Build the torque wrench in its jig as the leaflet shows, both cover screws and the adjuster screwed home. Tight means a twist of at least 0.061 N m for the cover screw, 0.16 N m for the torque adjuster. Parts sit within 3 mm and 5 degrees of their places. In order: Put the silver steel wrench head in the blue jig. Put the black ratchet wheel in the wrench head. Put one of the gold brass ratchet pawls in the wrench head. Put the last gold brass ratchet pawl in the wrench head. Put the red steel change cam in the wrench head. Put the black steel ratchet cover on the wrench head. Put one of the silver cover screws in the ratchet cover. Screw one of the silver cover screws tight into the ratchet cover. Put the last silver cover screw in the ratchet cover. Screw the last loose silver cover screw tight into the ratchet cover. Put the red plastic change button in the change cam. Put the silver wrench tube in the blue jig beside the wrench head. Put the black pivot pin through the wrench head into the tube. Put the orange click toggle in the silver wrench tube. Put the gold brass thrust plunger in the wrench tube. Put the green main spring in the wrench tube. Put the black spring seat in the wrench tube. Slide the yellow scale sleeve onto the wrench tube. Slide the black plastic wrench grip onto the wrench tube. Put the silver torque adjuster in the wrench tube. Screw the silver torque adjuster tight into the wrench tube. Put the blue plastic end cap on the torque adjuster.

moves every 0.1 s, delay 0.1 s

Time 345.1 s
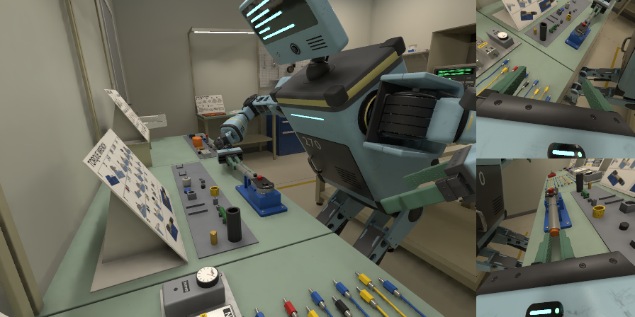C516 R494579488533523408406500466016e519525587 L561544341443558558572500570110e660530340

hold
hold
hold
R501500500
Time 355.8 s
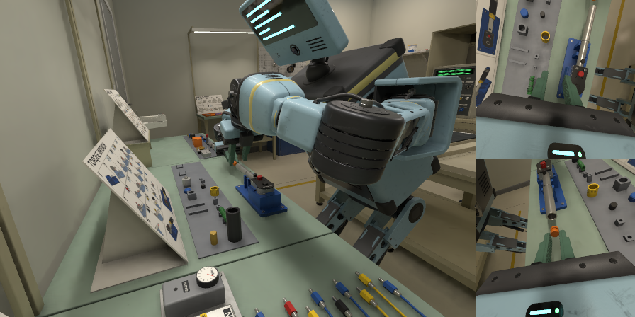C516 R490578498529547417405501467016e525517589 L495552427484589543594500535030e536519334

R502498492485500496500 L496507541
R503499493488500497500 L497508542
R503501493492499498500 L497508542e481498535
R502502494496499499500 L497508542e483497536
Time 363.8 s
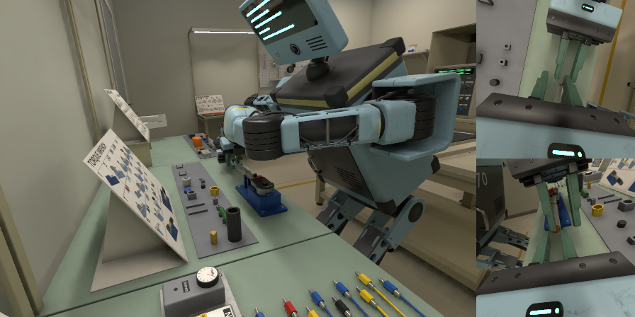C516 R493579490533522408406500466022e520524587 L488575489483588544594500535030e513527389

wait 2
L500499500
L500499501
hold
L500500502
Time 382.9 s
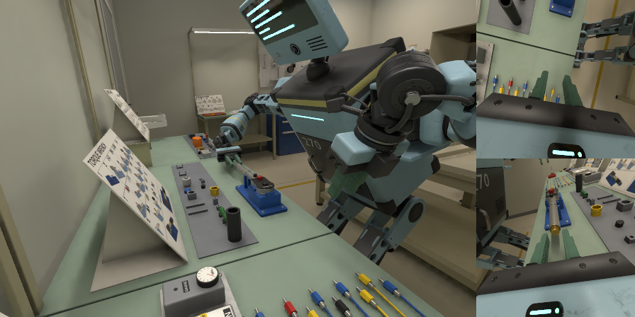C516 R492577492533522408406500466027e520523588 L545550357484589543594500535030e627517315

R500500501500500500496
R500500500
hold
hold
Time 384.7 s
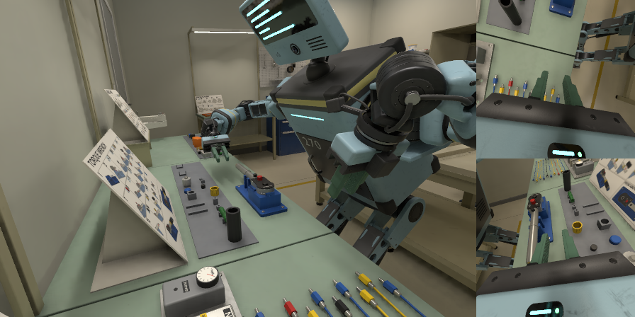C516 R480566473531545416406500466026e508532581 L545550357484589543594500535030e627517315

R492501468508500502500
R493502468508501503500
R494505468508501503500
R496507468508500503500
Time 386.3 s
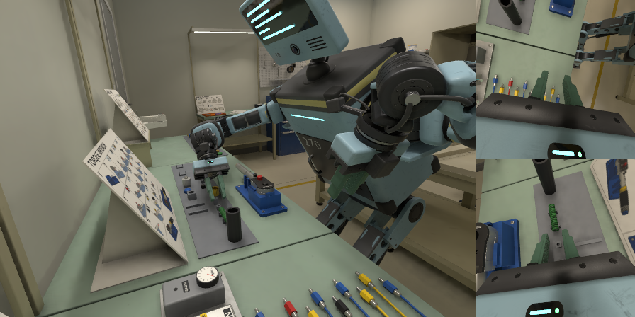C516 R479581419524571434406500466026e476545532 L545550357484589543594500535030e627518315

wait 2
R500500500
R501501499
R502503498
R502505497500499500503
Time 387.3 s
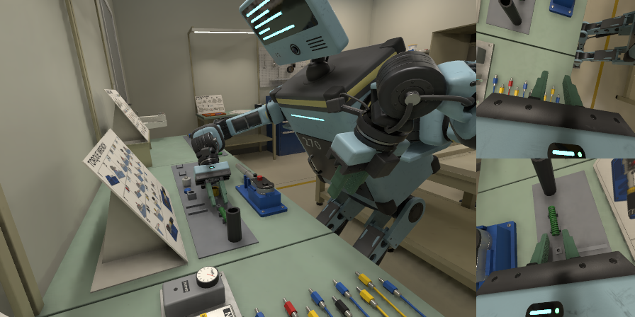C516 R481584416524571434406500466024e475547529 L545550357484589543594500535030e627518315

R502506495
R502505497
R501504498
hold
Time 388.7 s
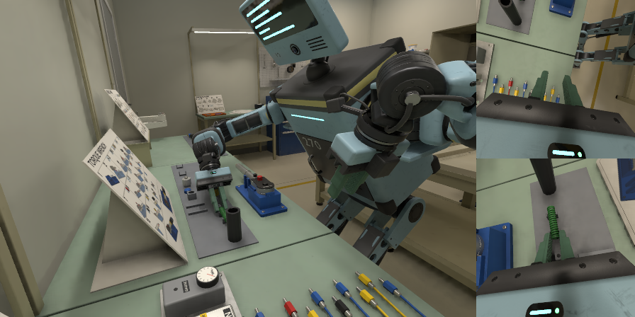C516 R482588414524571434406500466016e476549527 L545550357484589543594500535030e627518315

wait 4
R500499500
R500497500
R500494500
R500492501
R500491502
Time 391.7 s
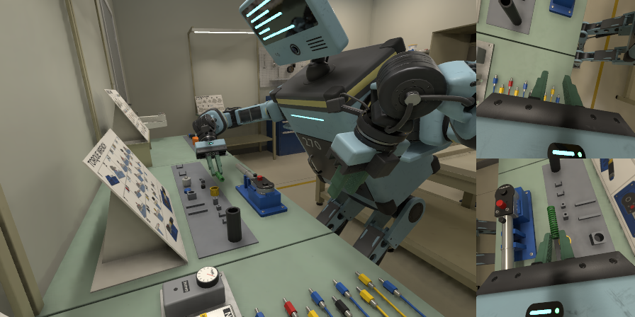C516 R476572453524571433406500466016e488538561 L545550357484589543594500535030e627518315

R497499534
R496499533
R496498533
R496498534
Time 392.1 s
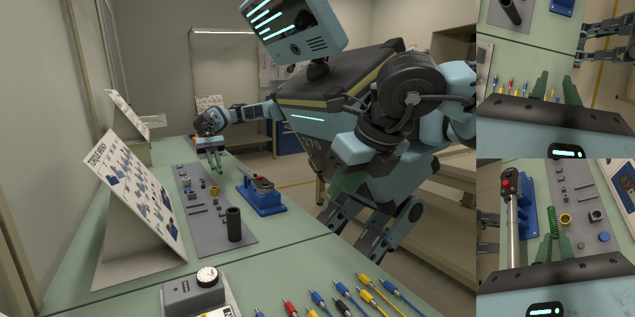C516 R474572468524571433406500466016e497534571 L545550357484589543594500535030e627518315

R497498535
R499499535
R501500534
R505502533
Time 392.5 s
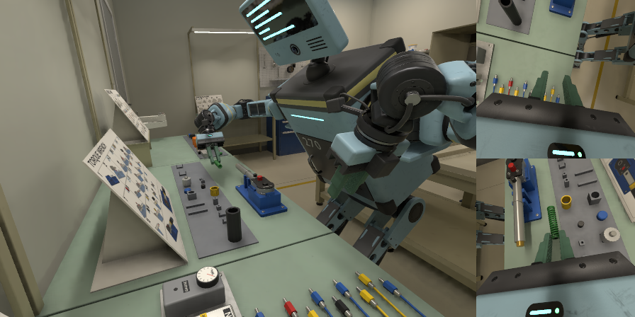C516 R472571484524571433406500466016e506529580 L545550357484589543594500535030e627518315

R508503532
R512503531
R516504530
R519505529
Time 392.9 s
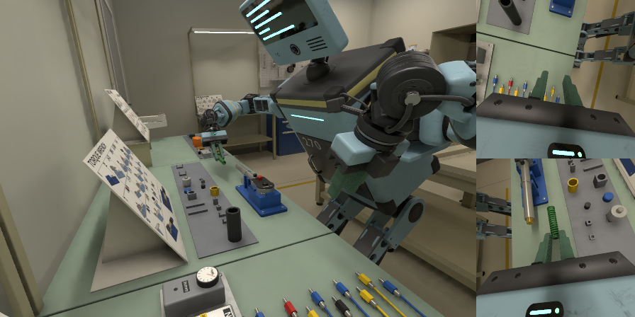C516 R476572498524571433406500466016e517523586 L545550357484589543594500535030e627518315

R520506526e526485508
R520508514e521491506
R519509503
R514508497
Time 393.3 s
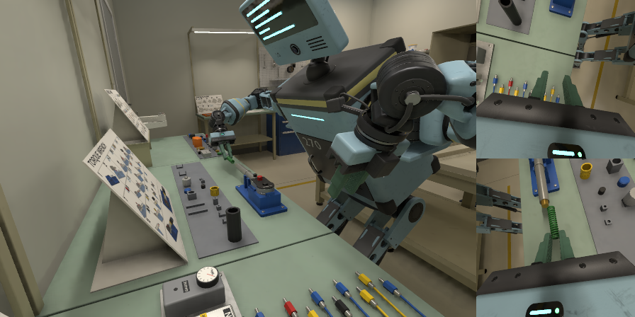C516 R485575507524571433406500466016e528516590 L545550358484589543594500535030e627518315

R507505496
R503503497
hold
hold
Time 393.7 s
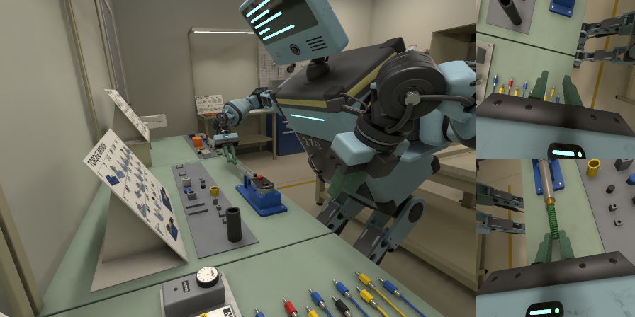C516 R488577506524571434406500466016e530515591 L545550357484589543594500535030e627518315

hold
R499500499
R500501498
R501501496
R501501495
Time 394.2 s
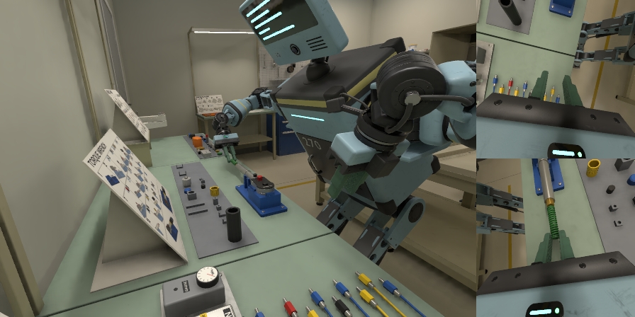C516 R488578505524571434406500466016e529515591 L545550357484589543594500535030e627518315

R501500495
R501500495
R502500496
R502500496
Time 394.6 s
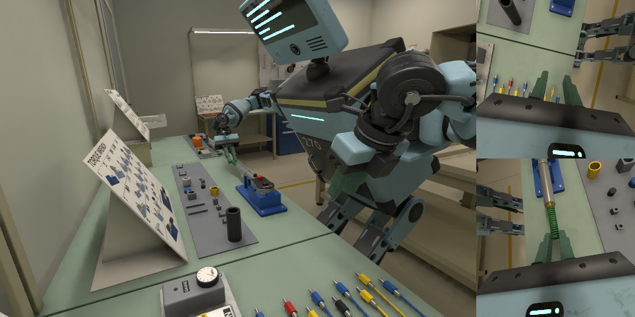C516 R488578503524571434406500466016e528516590 L545550357484589543594500535030e627518315

hold
hold
hold
R500500499
R501500498
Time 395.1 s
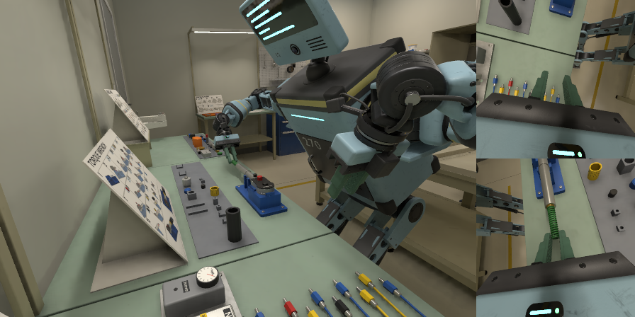C516 R489578502524571434406500466016e528516590 L545550357484589543594500535030e627518315

R501499497
R501499497
R501500496
R502500495
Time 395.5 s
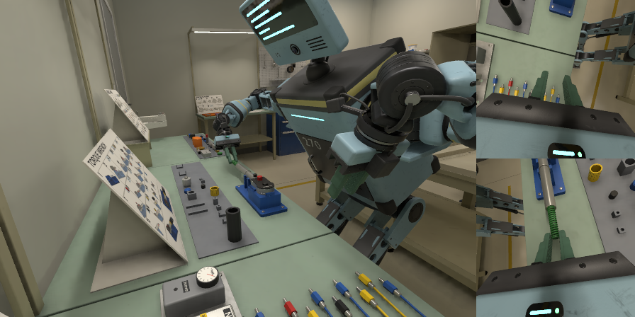C516 R489578501524571434406500466016e528516590 L545550357484589543594500535030e627518315

R502499495
R502499494
R503500493
R503500492
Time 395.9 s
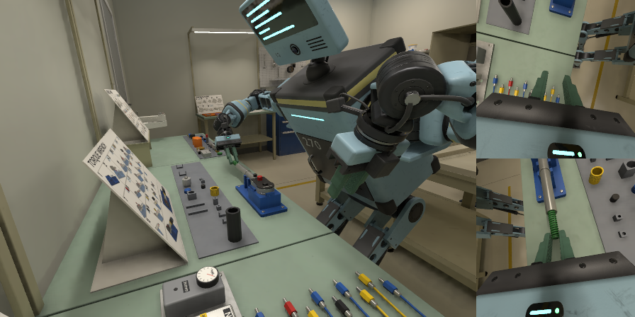C516 R490578498524571434406500466016e527517590 L545550357484589543594500535030e627518315

R503500491
R503500490
R503500490
R503500491
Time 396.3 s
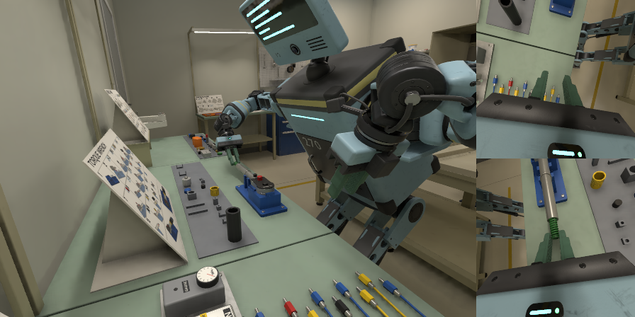C516 R492578494524571434406500466016e525518589 L545550357484589543594500535030e627518315

R502500492
R502500492
R502500492
R502499494
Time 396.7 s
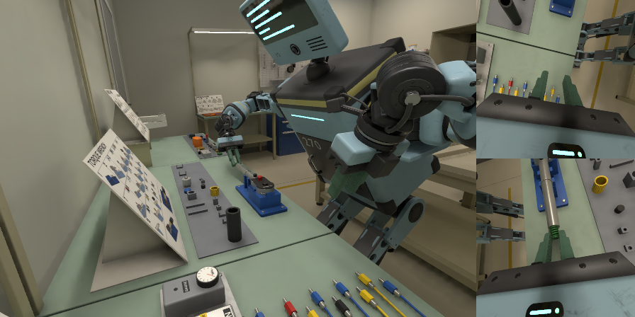C516 R493578491524571434406500466016e523520589 L545550357484589543594500535030e627518315

R501499496
R500500497
R500500498
hold
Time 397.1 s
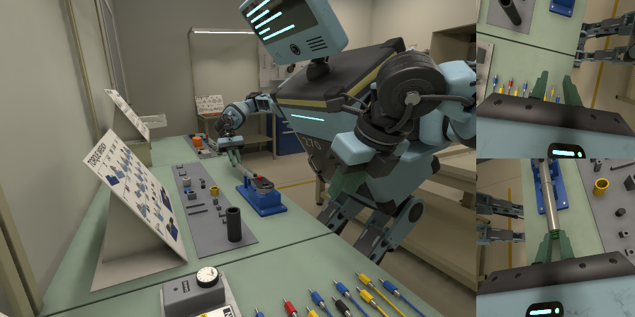C516 R493578489524571434406500466016e521520588 L545550357484589543594500535030e627518315

hold
R500500500500500500514
R500500500500500500507
hold
hold
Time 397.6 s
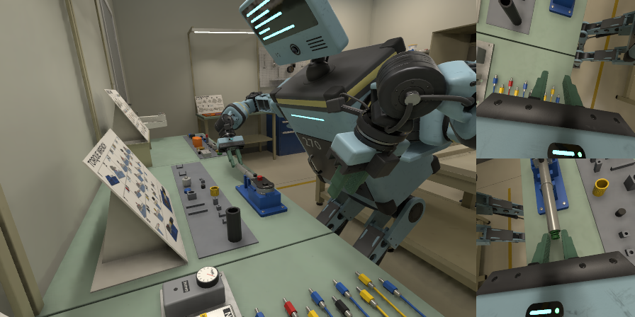C516 R493578489524571434406500466023e521521588 L545550357484589543594500535030e627518315

hold
hold
hold
R500499501500500500504
R499497503
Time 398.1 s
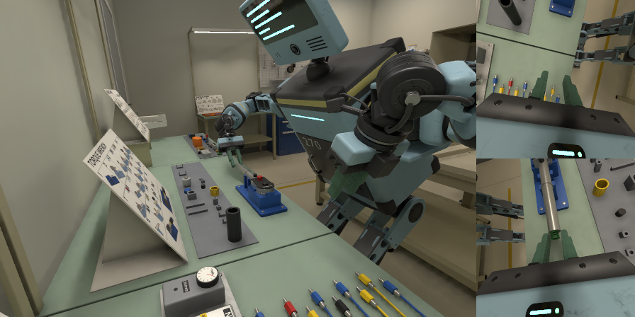C516 R493578489524571434406500466023e521521588 L545550357484589543594500535030e627518315

R499494505
R498491506
R497489505
R497488504
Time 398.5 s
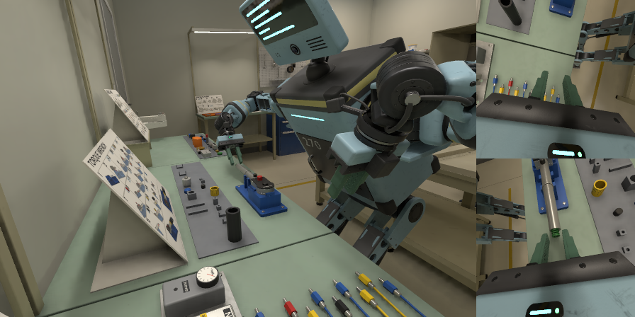C516 R493575491524571434406500466027e523519589 L545550357484589543594500535030e627518315

R498492502
hold
hold
R498499500501500500500
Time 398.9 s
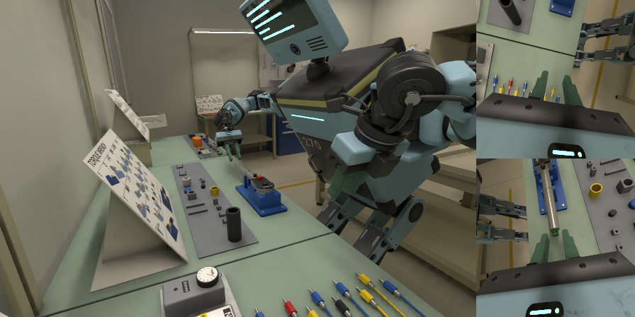C516 R492572492524571434406500466027e524518589 L545550357484589543594500535030e627518315

R496497500504500501500
R492494499507499503500
R488491498510499504500
R484493495513499505500
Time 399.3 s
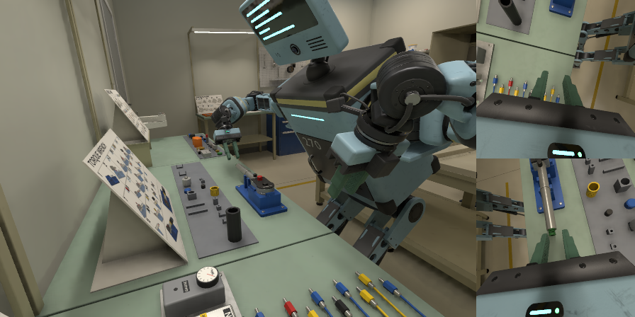C516 R489570492522576439406500465027e522519588 L545550357484589543594500535030e627518315

R482496491515499505500
R481500488515499505500
R482503487515499506500
R483504486515499506500
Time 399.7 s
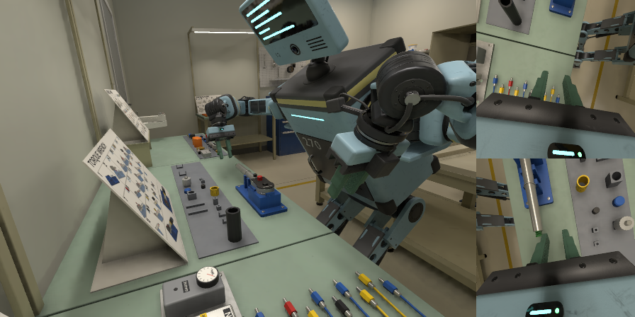C516 R481569487516589458407499463027e508526581 L545550357484589543594500535030e627518315

R484505486516499506504e461510469
R483506486516498506500e463506466
R482506486515498506500
R483506486515499506497
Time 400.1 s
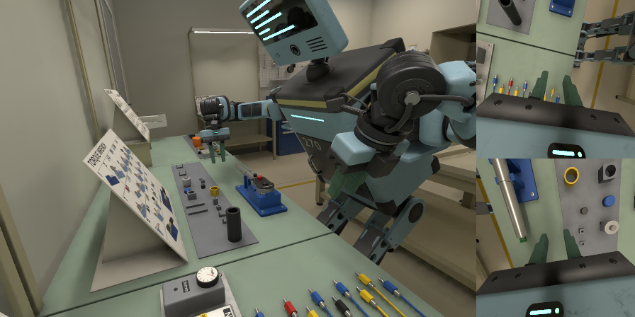C516 R474571481507598480408499461031e491531567 L545550357484589543594500535030e627518315

R483507487515499505500
R483507487515499506500
R484509487515499506500e478495464
R485510488515499506500e481489465
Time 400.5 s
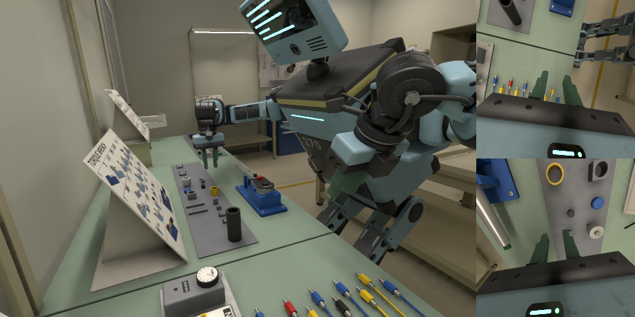C516 R467574474498600503409499459028e480533550 L545550357484589543594500535030e627518315

R485511489514499506500e484487467
R487512490509499504500e489489476
R490512492504499501500e494491485
R494509495e497493492
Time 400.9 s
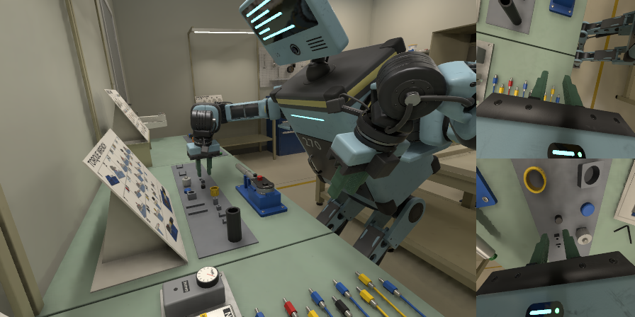C516 R461579469491598520409500458028e473528536 L545550357484589543594500535030e627518315

R496506497e498495496
R498503498e499498498
hold
R500500500
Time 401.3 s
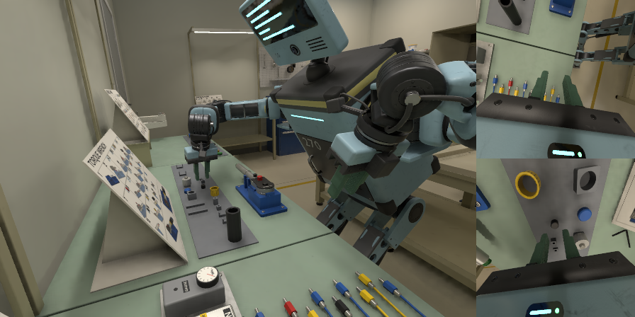C516 R459581468491597520409500458028e472526534 L545550357484589543594500535030e627518315

hold
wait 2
R500501500
R500503500500500500503
R500505500
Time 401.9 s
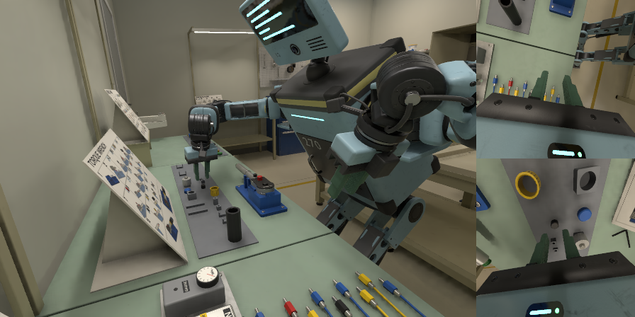C516 R459582468491598520409500458028e473526534 L545550357484589543594500535030e627518315

R500507500500500501494
R500508500
R500508500501500500500
R500508500
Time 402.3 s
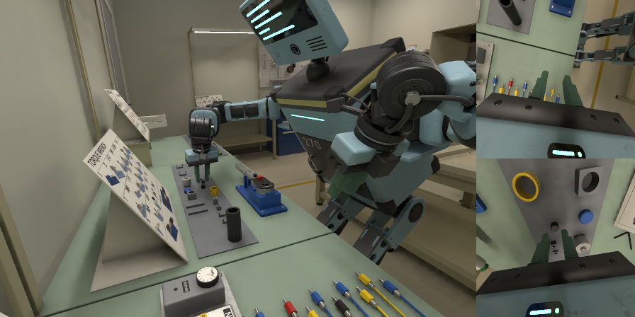C516 R459584468490597520409499458024e473528534 L545550357484589543594500535030e627518315

R500507500
R500505500
R500503500500500500503
hold
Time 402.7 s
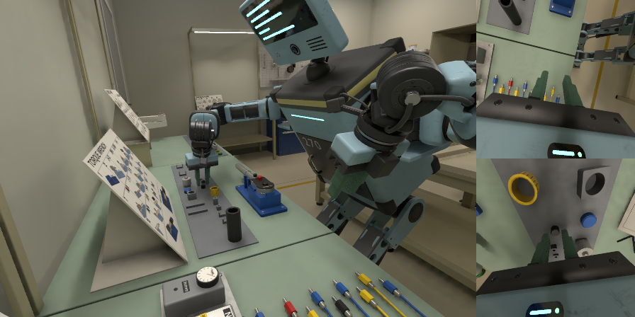C516 R459587468490597521409500458024e473529533 L545550357484589543594500535030e627518315

hold
R500500500500500500495
hold
hold
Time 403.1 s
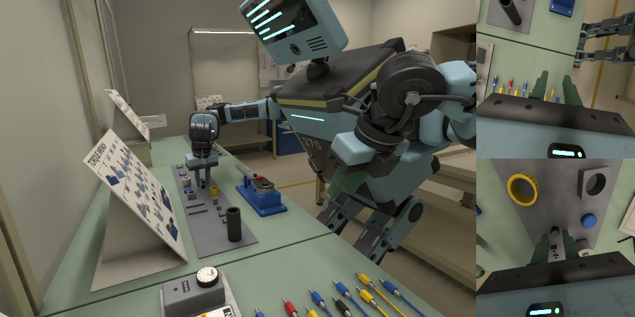C516 R459588468490597521409500458022e473529533 L545550357484589543594500535030e627518315

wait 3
R499500499
hold
hold
R500500500500500500497
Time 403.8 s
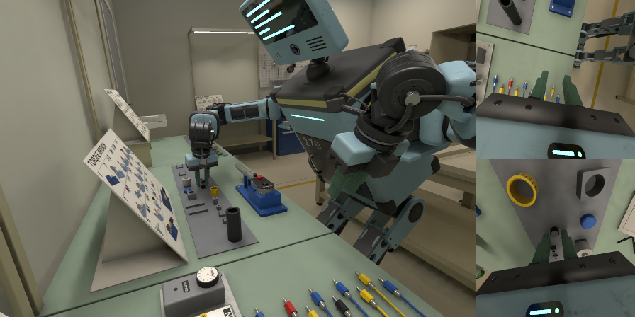C516 R459588468490597521409500458022e472529533 L545550357484589543594500535030e627518315

hold
R500500500500500500497
hold
R500500500500500500497
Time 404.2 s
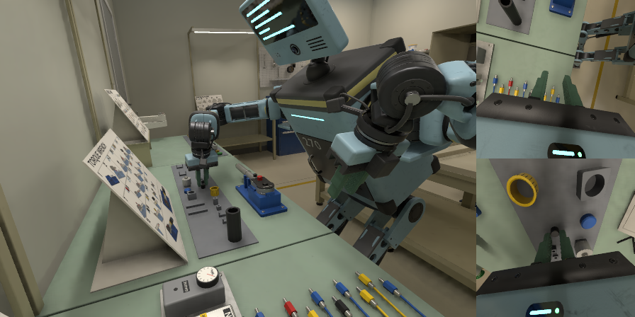C516 R459588468490597521409500458017e472529533 L545550357484589543594500535030e627518315

hold
R500500500500500500497
hold
R500500500500500500497
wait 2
R500498500
R500496500
R500495500
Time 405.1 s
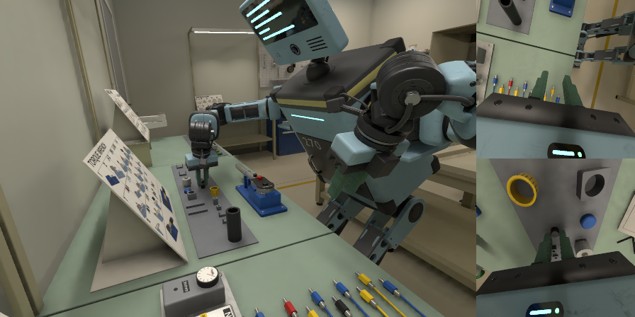C516 R459588468490597521409500458016e472529533 L545550357484589543594500535030e627518315

R500495501
R500494501
R500495500
R500497499
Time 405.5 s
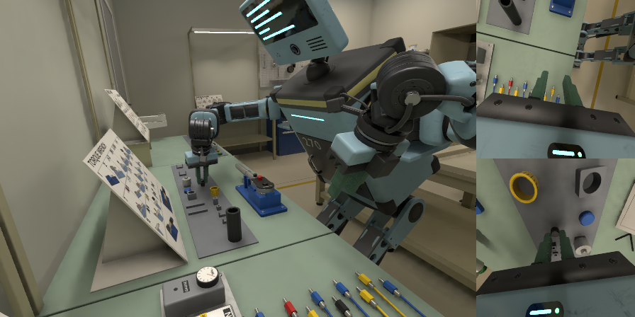C516 R459585468490597521409500458016e472528533 L545550357484589543594500535030e627518315

hold
hold
hold
R500498502
R501496503
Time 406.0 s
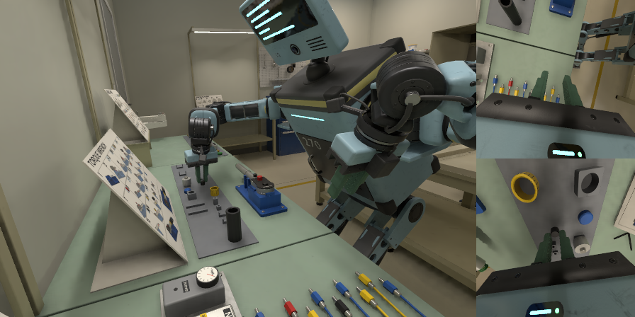C516 R459584468490597521409500458016e472528533 L545550357484589543594500535030e627518315

R501493505
R501490507499500500500
R503488507494501498500
R504487508489501496500
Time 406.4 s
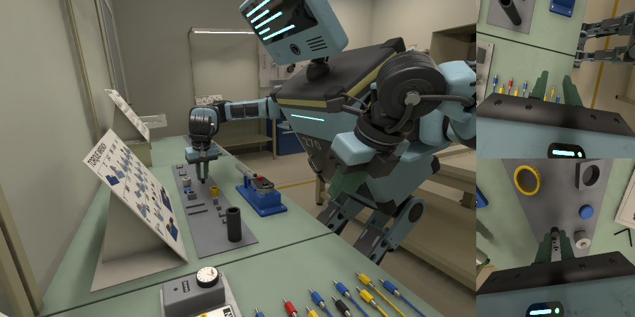C516 R459581470490597521409500458016e473526535 L545550357484589543594500535030e627518315

R505489509486500495500
R507492510485501495500
R508494511484501494500
R508495511484500493500
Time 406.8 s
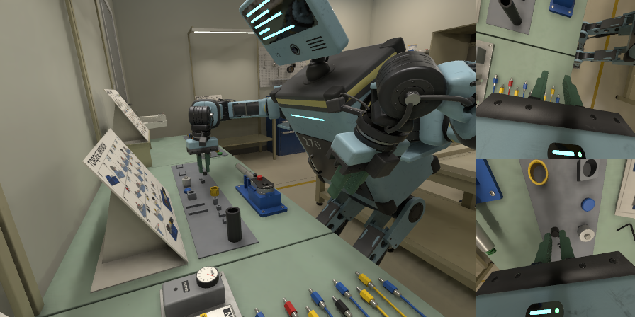C516 R462577474498600501409499459016e478526549 L545550357484589543594500535030e627518315

R508497511484500494500
R508498511484501494500
R509498512484501494500
R509498512484501494500
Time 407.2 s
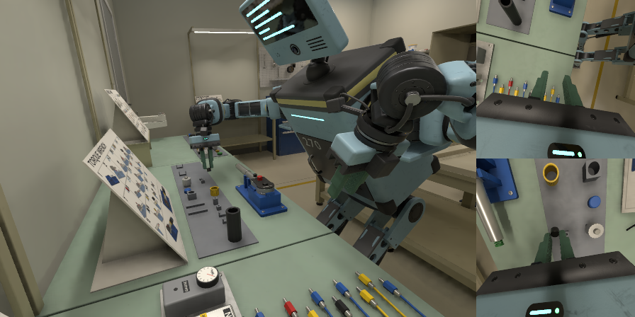C516 R465575479508597477408498460016e488528563 L545550357484589543594500535030e627518315

R509498512484501494500
R509497512484501494500
R509497512484500494500
R509498512484500494500
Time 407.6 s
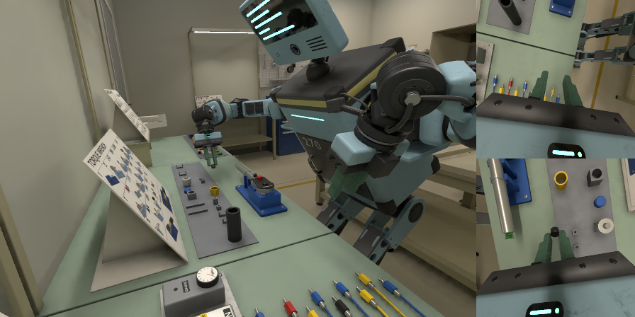C516 R469574485517587454408498462016e500528575 L545550357484589543594500535030e627518315

R509497512484501494500
R509497512484501494500
R510498512484501494500
R511499511484501494500
